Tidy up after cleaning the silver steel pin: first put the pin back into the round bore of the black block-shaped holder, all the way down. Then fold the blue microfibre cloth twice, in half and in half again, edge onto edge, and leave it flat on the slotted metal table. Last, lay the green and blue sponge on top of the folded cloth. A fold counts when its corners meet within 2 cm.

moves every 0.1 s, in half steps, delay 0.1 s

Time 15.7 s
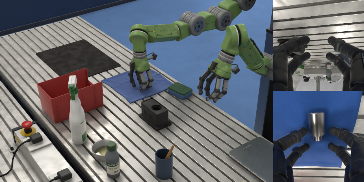C532 R494764678500600500560500420040t518472646i518528646m482527647r482473647e556709724 L560735607461590481544500410033t518525647i518476646m482476646r482524646e629730655

Rt500506498i500491498m500490497r500510497
Rt500501500i500499500m500498500r500502500
R503498504t500499501m500503501r500497501
R503498504t500502502i500498502m500499502r500501502
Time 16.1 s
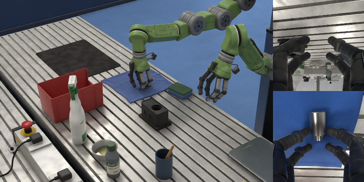C532 R494764678500600500561500421030t518477645i518522645m482521645r482479645e555709724 L560735607461590481544500410033t518525647i518476646m482476646r482524646e629730654

Rt500504501i500497501m500496501r500504501
Rt500505500i500496500m500495500r500505500
Rt500506500i500494500m500494500r500506500
Rt500501500i500499500m500494500r500506500
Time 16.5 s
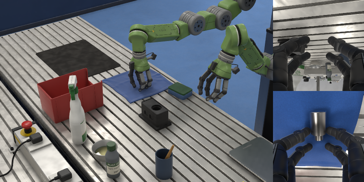C532 R494764678500600500561500421027t518479647i518522647m482520647r482480647e555709724 L560735607461590481544500410033t518525647i518476646m482476646r482524646e629730654

Rm500494500r500506500
Rt500500499m500494499r500506499
Rm500494499r500506499
Rm500495500r500505500
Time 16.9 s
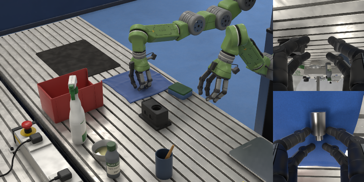C532 R494764678500600500561500421027t518479647i518522647m482513647r482487647e555709724 L560735607461590481544500410033t518525647i518476646m482476646r482524646e629730654

Rm500496500r500505500
Rm500496500r500504500
Rm500495500r500505500
Rt500502499i500496498m500498499r500502499
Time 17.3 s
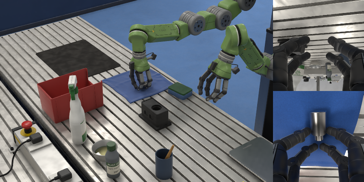C532 R494764678500600500561500421027t518479647i518522647m482508646r482492647e555709724 L560735607461590481544500410033t518525647i518476646m482476646r482524646e629730654

Rt500506498i500491497m500494497r500506497
Rt500508497i500488496m500491495r500509495
Ri500489497m500492496
Rt500507498
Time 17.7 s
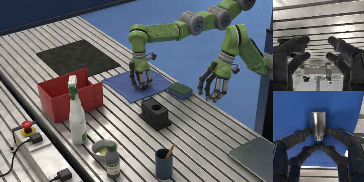C532 R494764678500600500561500421025t518480646i518521646m482506646r482494646e555709724 L560735607461590481544500410033t518525647i518476646m482476646r482524646e629730654

hold
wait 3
R506498505
hold
hold
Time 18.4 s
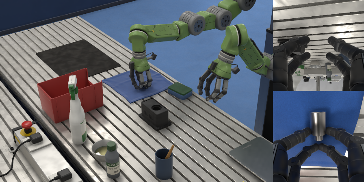C532 R494764678500600500561500421024t518480646i518521646m482506646r482494646e556709725 L560735607461590481544500410033t518525647i518476646m482476646r482524646e629730654

hold
R506490505493500510500
R512482508484500519500
R516480513480500526500
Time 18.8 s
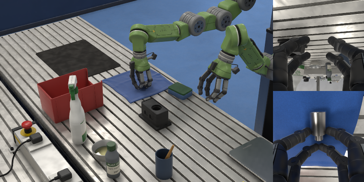C532 R494764678496600497561500421024t518480646i518520646m482506646r482494646e559716727 L560735607461590481544500410033t518525647i518476646m482476646r482524646e629730654

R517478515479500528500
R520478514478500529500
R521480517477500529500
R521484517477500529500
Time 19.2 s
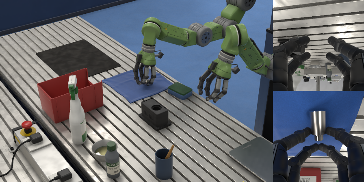C532 R497759680476595482561500421023t518480646i518520646m482506646r482494646e570733735 L560735607461590481544500410033t518525647i518476646m482476646r482524646e629730654

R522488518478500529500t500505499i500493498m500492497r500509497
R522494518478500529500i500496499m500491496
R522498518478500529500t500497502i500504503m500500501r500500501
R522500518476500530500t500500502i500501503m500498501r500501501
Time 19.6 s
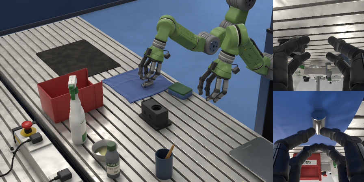C532 R500757683459586469561500421006t518488644i518510643m482506646r482495646e578745742 L560735607461590481544500410033t518525647i518476646m482476646r482524646e629730654

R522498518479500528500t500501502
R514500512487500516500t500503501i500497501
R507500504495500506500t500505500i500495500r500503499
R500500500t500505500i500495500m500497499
